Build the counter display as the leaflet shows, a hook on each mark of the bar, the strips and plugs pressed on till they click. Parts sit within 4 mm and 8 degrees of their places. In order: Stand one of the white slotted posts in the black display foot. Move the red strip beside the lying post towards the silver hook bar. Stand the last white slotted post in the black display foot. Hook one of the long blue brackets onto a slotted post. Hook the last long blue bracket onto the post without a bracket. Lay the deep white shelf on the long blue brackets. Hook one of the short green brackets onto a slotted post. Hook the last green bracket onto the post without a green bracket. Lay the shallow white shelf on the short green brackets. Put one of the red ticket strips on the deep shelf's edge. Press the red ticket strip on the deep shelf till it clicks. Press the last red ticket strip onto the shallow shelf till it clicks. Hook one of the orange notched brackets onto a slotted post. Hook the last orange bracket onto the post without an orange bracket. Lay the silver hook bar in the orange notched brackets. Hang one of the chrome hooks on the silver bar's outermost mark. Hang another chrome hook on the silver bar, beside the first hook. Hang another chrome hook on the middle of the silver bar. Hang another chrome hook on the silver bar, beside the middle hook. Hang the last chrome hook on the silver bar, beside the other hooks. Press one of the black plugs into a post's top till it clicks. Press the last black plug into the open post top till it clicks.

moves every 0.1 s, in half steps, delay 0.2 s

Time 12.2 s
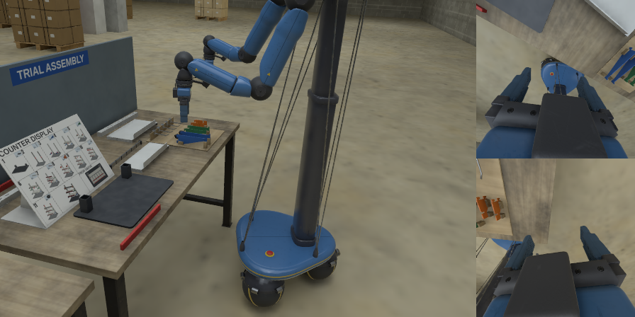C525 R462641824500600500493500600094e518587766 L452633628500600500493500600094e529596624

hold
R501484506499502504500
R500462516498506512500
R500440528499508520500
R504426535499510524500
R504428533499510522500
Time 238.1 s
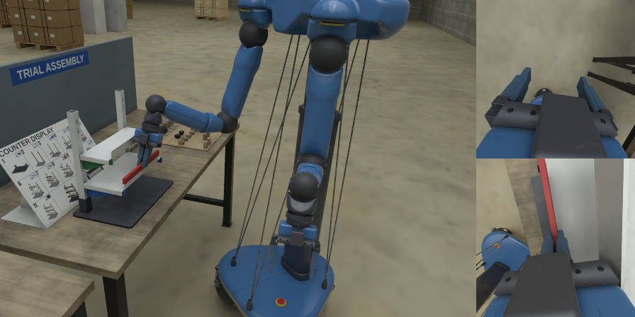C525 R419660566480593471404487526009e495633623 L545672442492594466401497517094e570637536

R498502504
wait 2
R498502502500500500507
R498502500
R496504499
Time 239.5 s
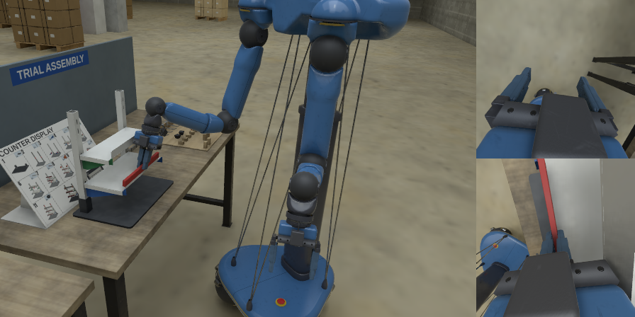C525 R419663567480594471404487526010e496634624 L545672442491594466401497517094e570637536

hold
hold
hold
R498500502500500500514
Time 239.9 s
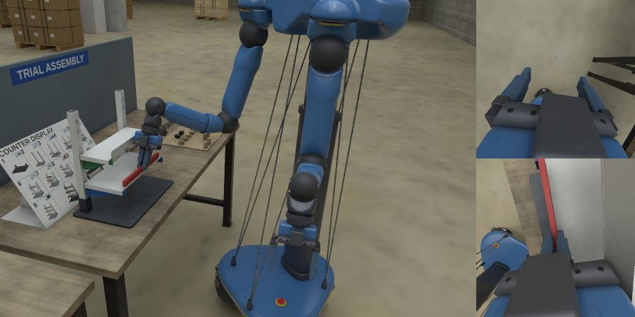C525 R419663567480594471404487526010e496634624 L545672442491594466401497517094e570637536

R496500501500500502509
hold
hold
R500496502
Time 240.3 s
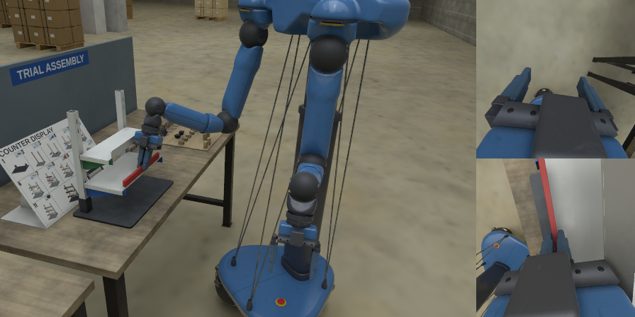C525 R419663567480594471404488526018e496634624 L545672442491594466401497517094e570637536

R500490500502500502500
R500482500501500504500
R502474500501500506500
R502476502501500506500
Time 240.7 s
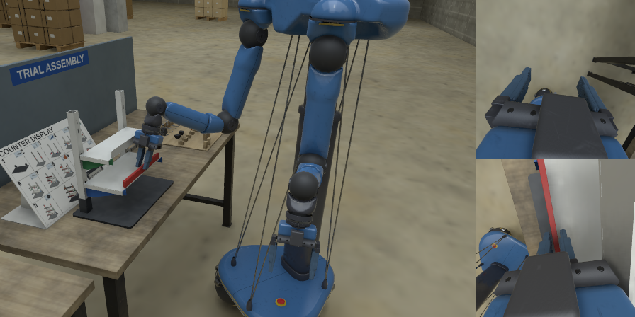C525 R419662567478593472404485526019e496634624 L545672442492594466401497517094e570637536

R502486502
hold
hold
R500500500500500500481
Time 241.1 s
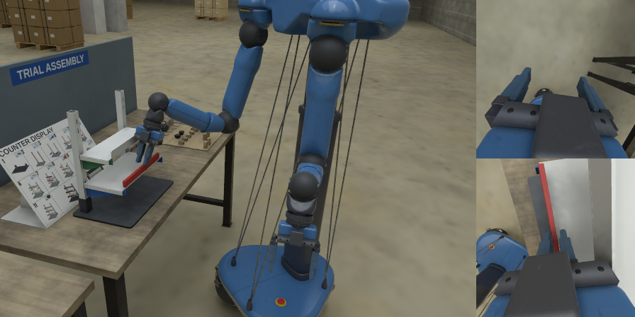C525 R419658567475593472405482526019e497634624 L545672442492594466401497517094e570637536

hold
hold
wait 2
R500502500
R500506500
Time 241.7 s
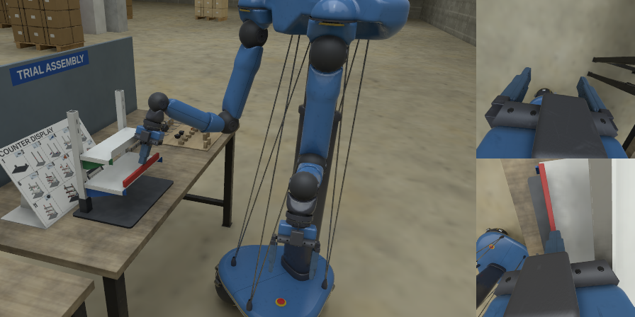C525 R419658567475593472405482526000e497634624 L545672442492594466401497517094e570637536

R500506500
hold
hold
hold
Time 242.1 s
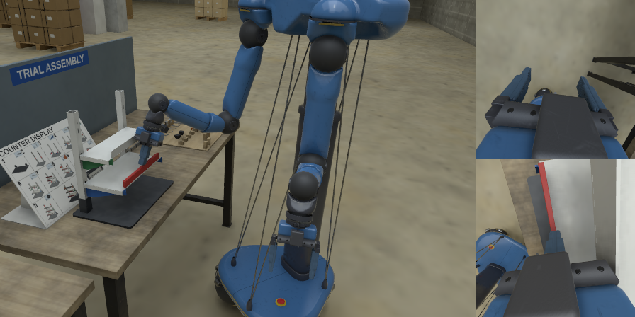C525 R419659567475593472405482526000e497634624 L545672442492594466401497517094e570637536

R500504500
R500510500
R502510500
R500508500
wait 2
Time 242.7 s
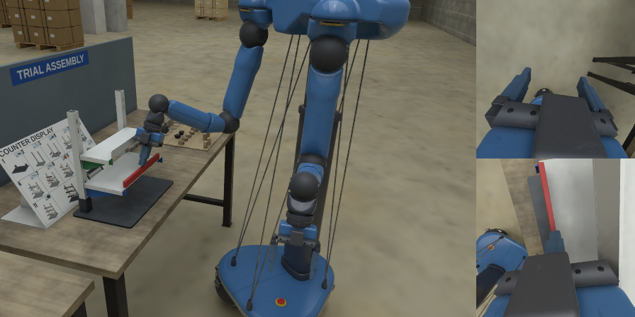C525 R419659567475593472405482526000e497634624 L545672442491594466401497517094e570637536

R515482496
R531466496502500500500
R538470521501500508500
R539484555500500514500
R535496587500500514500
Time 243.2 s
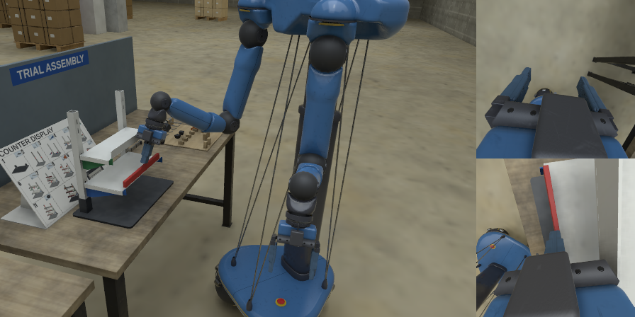C525 R422656567475593473405482526000e498634624 L545672442492594466401497517094e570637536

R525502602502500514500
R525508608502498512500
R527512606501498508500
R525516606500500500500
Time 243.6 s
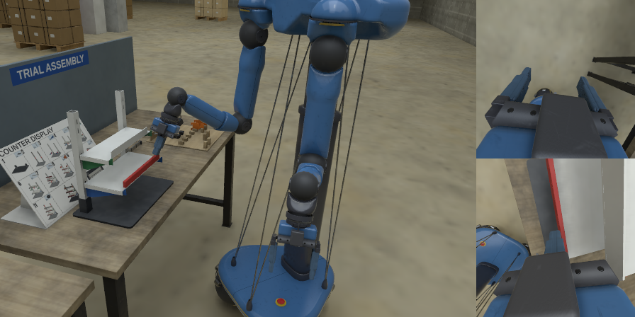C525 R430654583465590473408471525000e513637635 L545672442491594466401497517094e570637536

R519520605499500492500
R503528601498498484500
R484532593497498475500
R451536568496498469500
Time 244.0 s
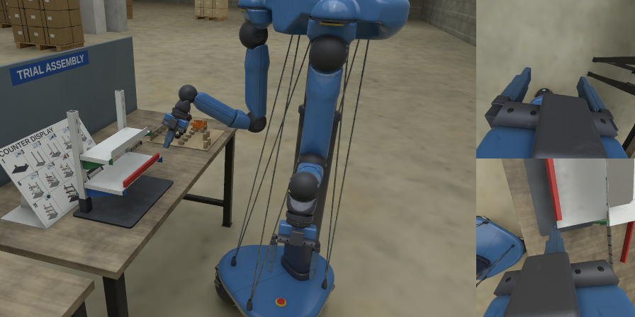C525 R435657607465589472408471525000e527637640 L545672442491594466401497517094e570637536

R424538541496498469500
R425528521497500473500
R442518509498500482500
R471506502499500492500
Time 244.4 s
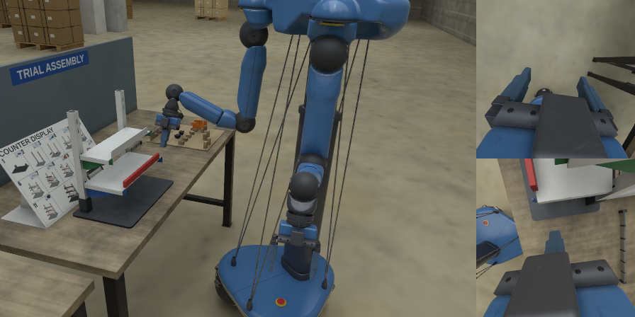C525 R426665622484593468403491523000e511637638 L545672442491594466401497517094e570637536

hold
R502498500500500500500
hold
hold
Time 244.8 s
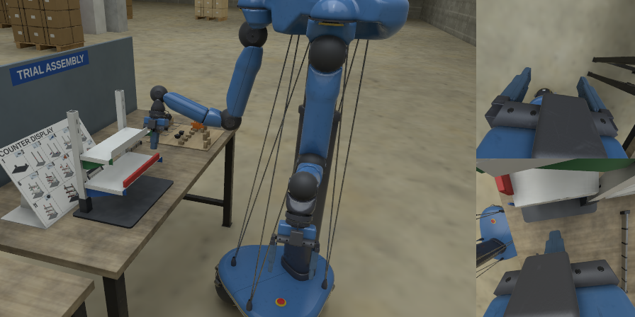C525 R418668623492594467403500523000e500636639 L545672442492594466401497517094e570637536

hold
hold
B502499498
B507495492
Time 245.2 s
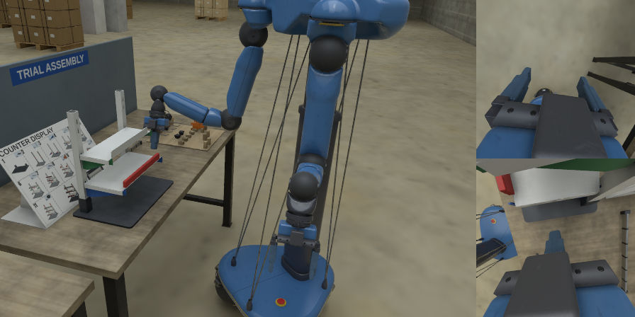C525 R418668623492594467403500523000e500636639 L545672442492594466401497517094e570637536

B514489485
B522483477
B528478471
B532474466
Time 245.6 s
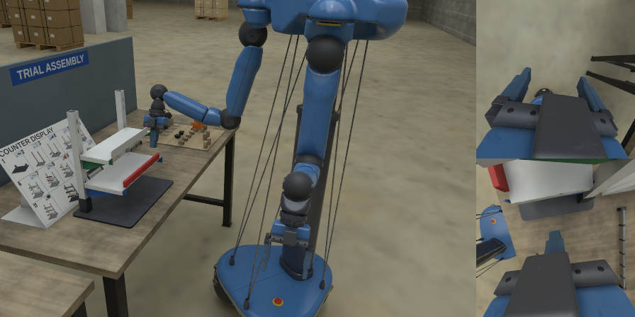C525 R416667627491594468403500526000e497636641 L538672443490594467402497519094e565637537

B534472463
B534472462
R502498500 L502498500 B533473463
B531475465
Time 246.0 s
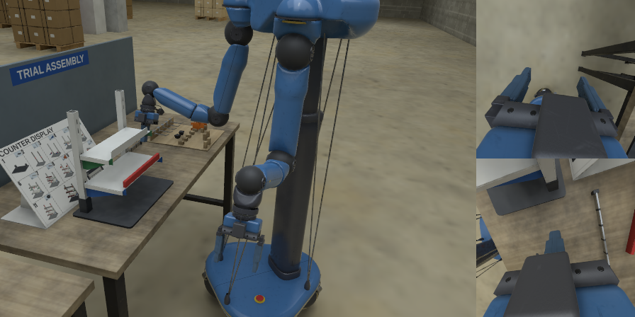C525 R401668645488594469406500535000e484636651 L504672449487594468404497529094e541637540

B527478470
B522482476
B516488483
B508494491
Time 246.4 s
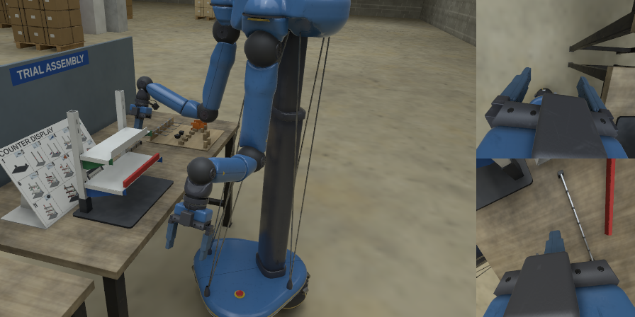C525 R389668665485594470411500545000e472636662 L471672460484594469408497539094e518637545

hold
hold
hold
hold
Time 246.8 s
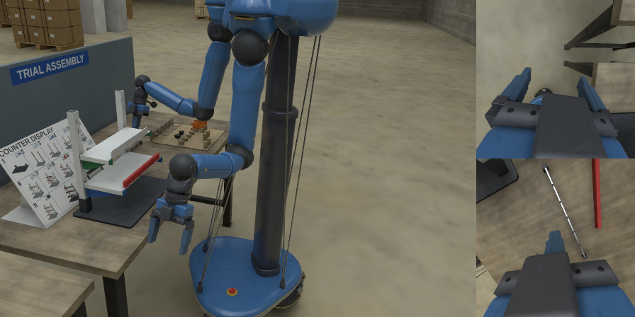C525 R386668671484594470412500548000e469636666 L461672464483594470409498542094e510637548

hold
R473510505500500500530
R447516505
R426520509
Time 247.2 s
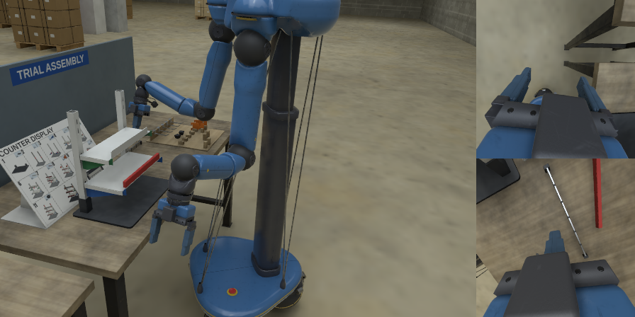C525 R386668671484594470412500548000e467635666 L461672464483594470409497542094e511637548

R412524511
R406526512
R410524513
R430516511
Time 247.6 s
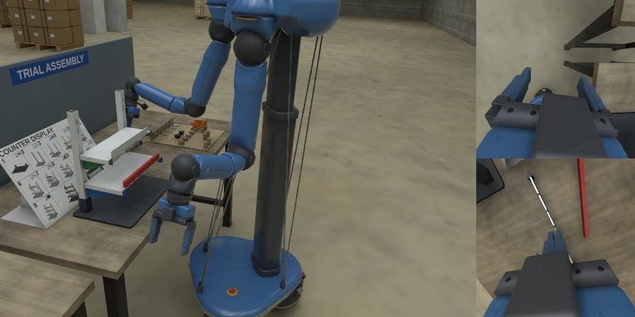C525 R371672673484594470412500548010e456632669 L462672463483594470409497542094e511637548

R453510508500500502500
R477504505
hold
R500500500500500500500
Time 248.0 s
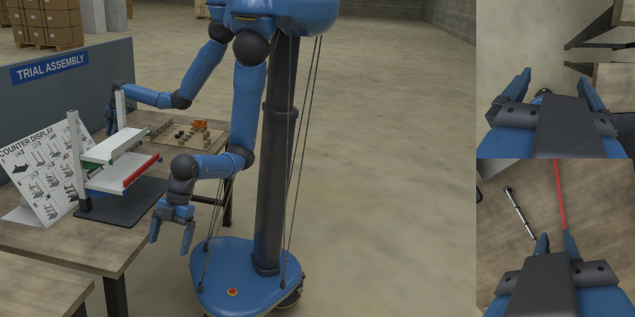C525 R355677675484594470412501547030e442625672 L461672464483594470409497542094e511637548

R500500500
hold
R496502498
R486514486
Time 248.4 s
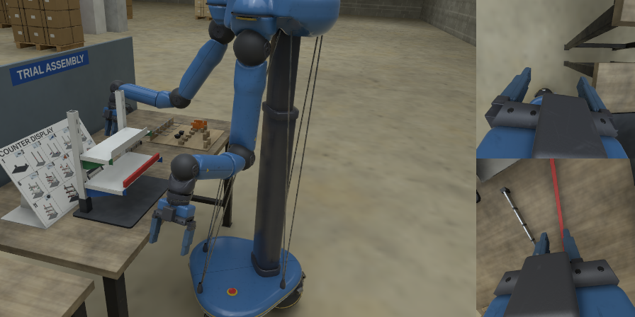C525 R354677675484594470412501547030e441624672 L462672464483594470409497542094e511637548

R474526470
R467534461500502500500
R465538461
R468538468502502502500
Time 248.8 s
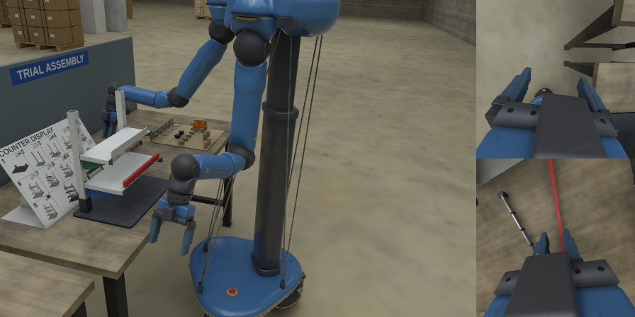C525 R351680672484594470412501547030e439623671 L462672464483594470409497542094e511637548

R475536475
R488534484
R495532493
R499532496
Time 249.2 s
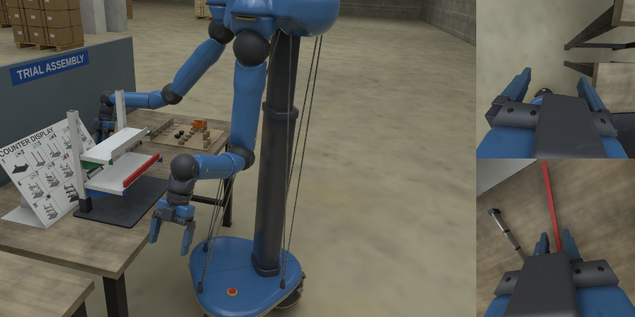C525 R344689664484594470412500548030e432618669 L461672464483594470409497542094e511637548

R499528496
R501516496
R500504498
hold
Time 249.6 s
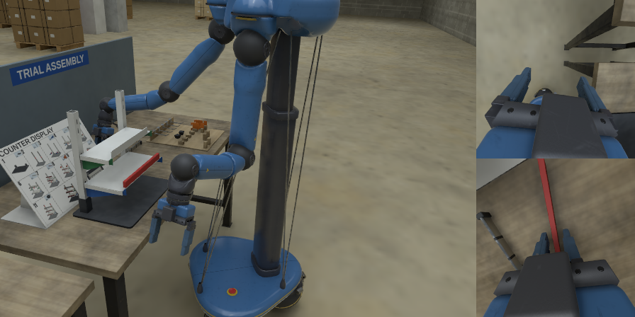C525 R344696663484594470413500548030e429616669 L461672464483594470409497542094e511637548

hold
R500500500500500500470
hold
hold
hold
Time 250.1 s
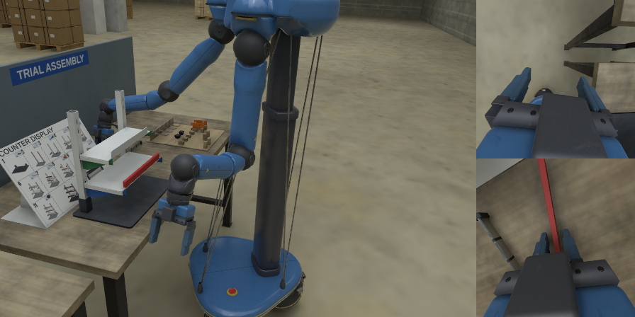C525 R344696663483594471413500548030e429616669 L462672464483594470409497542094e511637548

hold
hold
hold
hold
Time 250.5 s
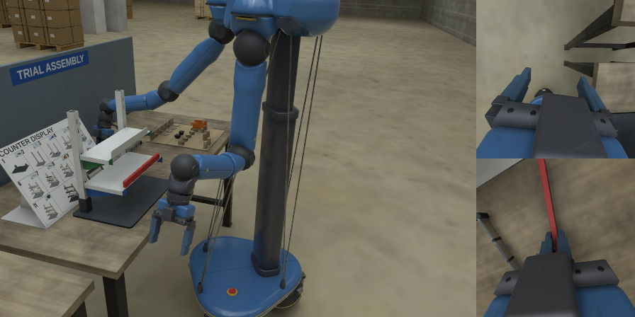C525 R344697663483594471413500548009e429616669 L461672464483594470409497542094e511637548

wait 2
R502478502
R504454502
R510434499
R523426497
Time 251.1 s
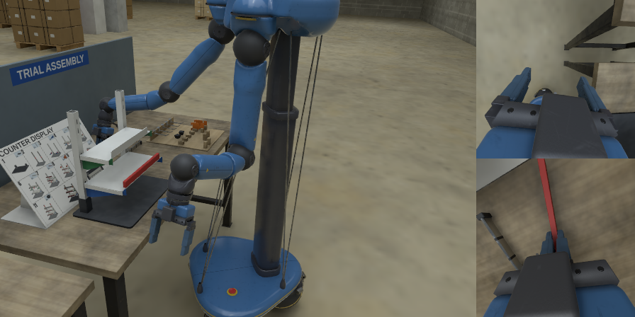C525 R344693663483594471413499549009e430617669 L461672464483594470409497542094e511637548

R555448495
R585478497
R599496497
R597500496
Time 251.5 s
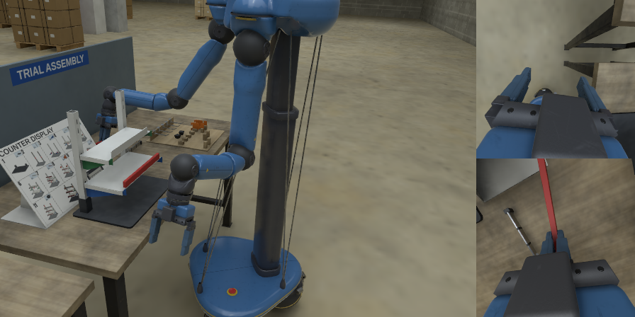C525 R352681663483594471413499549009e439624667 L461672464483594470409497542094e511637548

R581502496
R559502497
R530500500
R510500501
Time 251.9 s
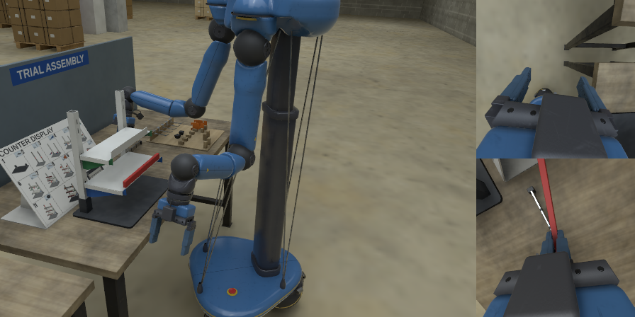C525 R371680662483594471413499549009e458633665 L462672464483594470409497542094e511637548

hold
hold
hold
R500492500e500492500 L500492500e500492500
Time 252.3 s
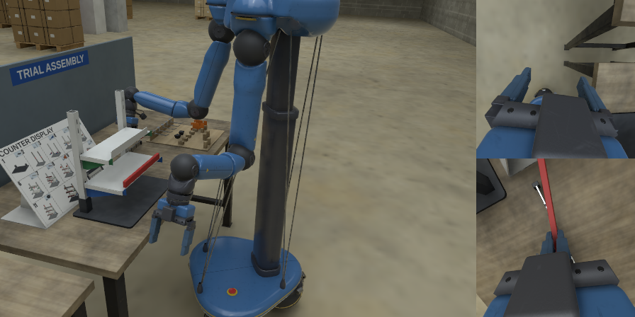C525 R374680662483594471413500548009e462634664 L461672464483594470409497542094e511637548

R500480500e500480500 L500480500e500480500
R500468500e500468500 L500468500e500468500
R500458500e500462500 L502458500e500462500
R500448500e498458500 L502446500e498460498
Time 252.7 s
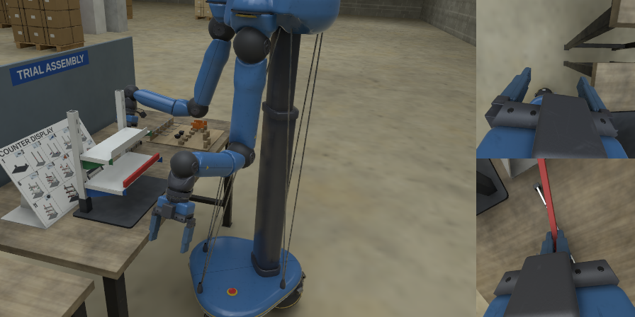C525 R373676662483594471413500548009e462630664 L461668464483594470409497542094e511633548

R500450500e498458500 L500450500e498458498
R502456500e500458500 L500456500e500458498
R500458500e500458500 L500460500e500458500
R500458500e500458500 L500460500e500458500
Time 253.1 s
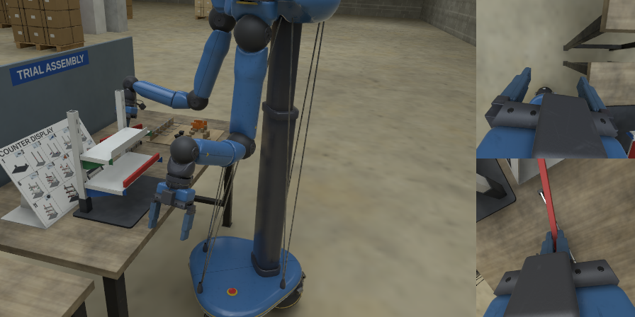C525 R373666662483594471413500548009e462621665 L461657464483594470409497542094e510624547

R500460500e500458500 L500460500e500458500
R502458500e500458500 L502458500e500458500
R502458500e500458500 L502458500e500458500
R500458500e500458500 L500458500e500458500
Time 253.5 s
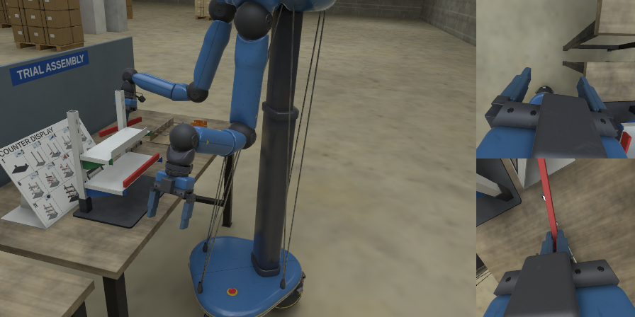C525 R373656662483594471413500548009e462612665 L461648463483594470409497542094e510615547

R500458500e500458500 L500458500e500458500
R500458500e500458500 L500458500e500458500
R500464500e500458500 L500464500e502458502
R500476500e502464500 L500476500e501464504
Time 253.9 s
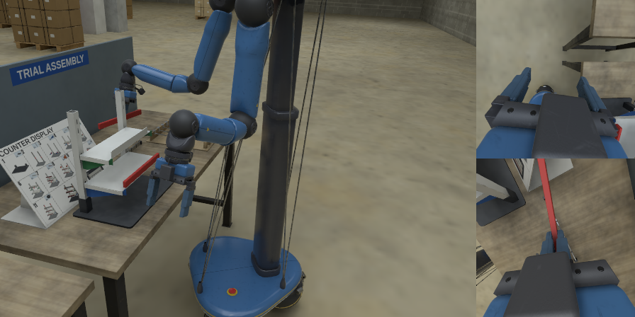C525 R373648662483594471413500548009e462605665 L461639463483594470409497542094e510608547

R500488500e500480500 Le502480502
hold
R500498500 L500498500
hold
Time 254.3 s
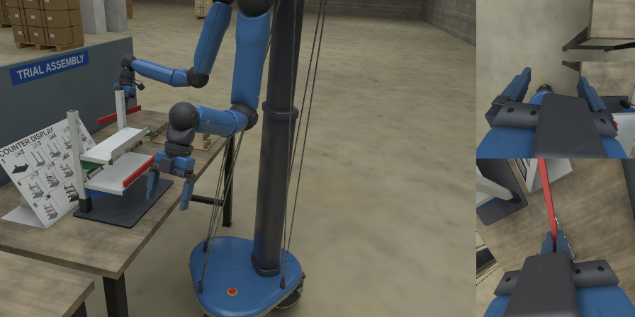C525 R373644662483594471413500548009e462597664 L462636464483594470409497542094e511601548

hold
R528496516500498500500
R558494534500496500500
R583490543500494500500
R596486540500492500500
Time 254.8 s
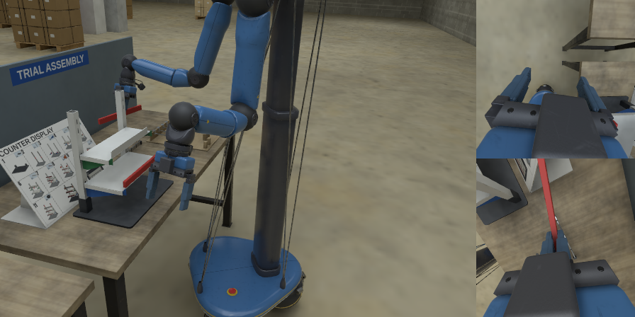C525 R376644663484594471412500548009e464598665 L461635463483594470409497542094e511601548

R600476519500492498500
R594466488500490498500
R576462455500490498500
R559460429498490498500
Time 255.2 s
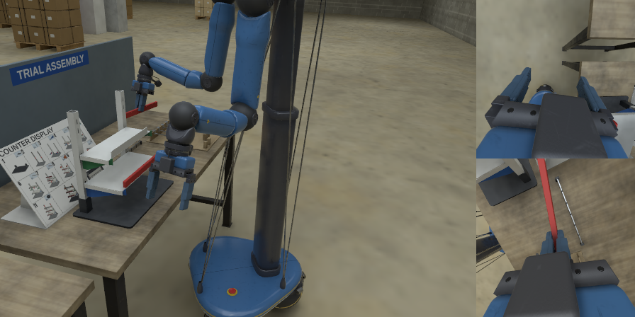C525 R395641671485594470410499544009e479601663 L462635464483594470409497542094e511601548

R542462411498492498500
R529464399498492498500
R521468396498492500500
R515472395498494500500
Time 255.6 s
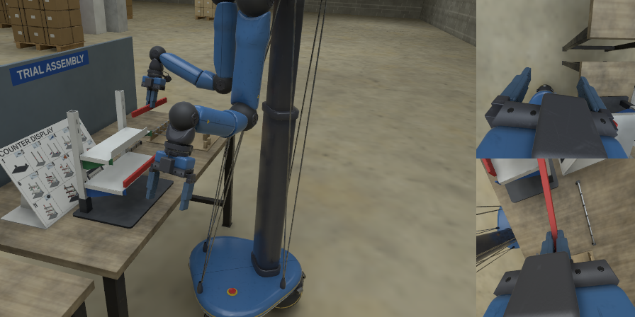C525 R409632657487594469407500537009e491601659 L462635463483594470409497542094e511601548

R512474391498494500500
R510478390498494500500
R510482388498494500500
R512484389
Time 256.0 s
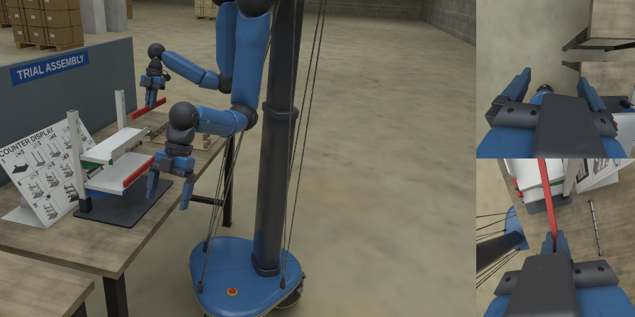C525 R413626634489594469406500533009e494601660 L462635464483594470409497542094e511601548

R516486389498496500500
R518486389498494500500
R524492390498494502500
R528498393498494500500
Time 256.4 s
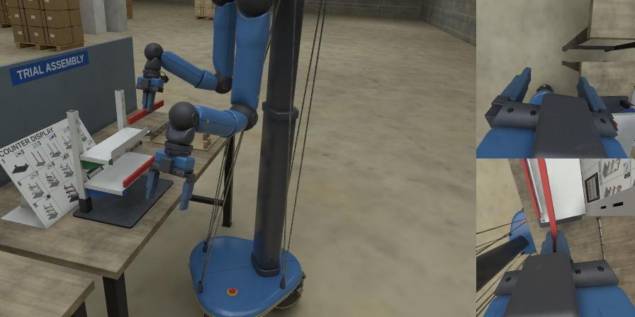C525 R416623611490594469404500530009e488601660 L461635463483594470409497542094e511601548

R527500413
R522502436498496500500
R513502463
hold
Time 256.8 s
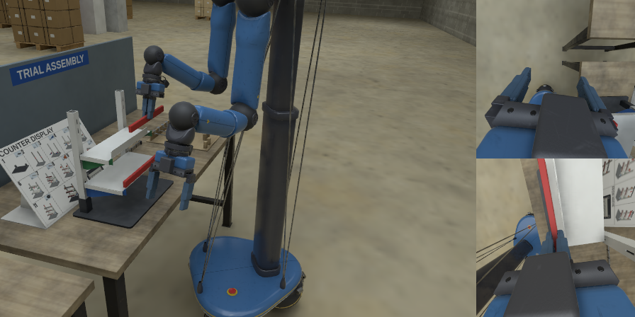C525 R422622589491594468403500526009e482601655 L461635463483594470409497542094e511601548

hold
hold
R483502478496502501500
R466506453494502501500
